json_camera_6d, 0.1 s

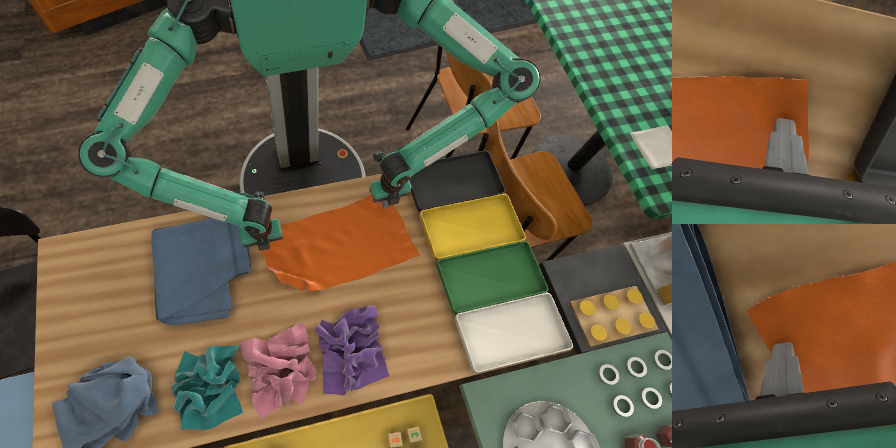R -211 64 1357, -3 41 91, 97 -21 13, 0. L 156 -64 1428, -3 40 91, 97 -21 13, 0. Base. Camera 1293, 3 -41 -91
{"right": {"position": [-0.211, 0.064, 1.357], "rotation": [-0.246, -0.888, 0.387, 0.969, -0.211, 0.131], "gripper": 0.000}, "left": {"position": [0.156, -0.064, 1.428], "rotation": [-0.242, -0.890, 0.386, 0.970, -0.210, 0.125], "gripper": 0.000}, "base": [0.000, 0.000, 0.000]}

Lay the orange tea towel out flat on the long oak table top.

{"right": {"position": [-0.212, 0.068, 1.366], "rotation": [-0.241, -0.888, 0.392, 0.970, -0.208, 0.124], "gripper": 0.000}, "left": {"position": [0.155, -0.058, 1.438], "rotation": [-0.242, -0.889, 0.388, 0.970, -0.209, 0.126], "gripper": 0.000}, "base": [0.000, 0.000, 0.000]}
